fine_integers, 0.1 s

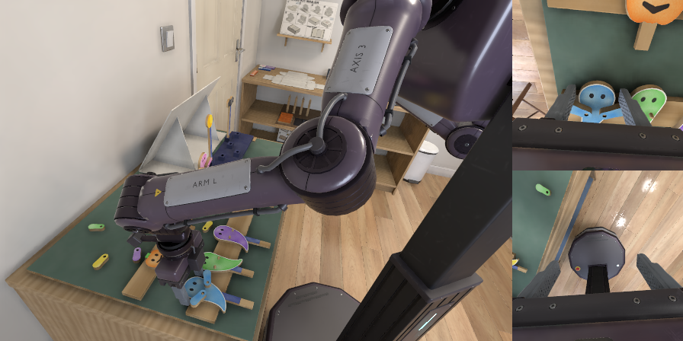R 374 -36 1039, 0 0 -100, 0 -100 0, 110. L 42 524 826, -11 -18 -98, 84 -55 0, 61. Base. Camera -296 553 1383, 75 -33 -57, -33 -94 11
37435,-3638,103941,31397,-1,-32,11000,4172,52390,82626,26633,14402,-2796,6146,0,0,0

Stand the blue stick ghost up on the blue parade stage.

37432,-3637,103942,31407,0,-17,11000,4190,52306,82554,26644,14397,-2791,2146,5,13,-3
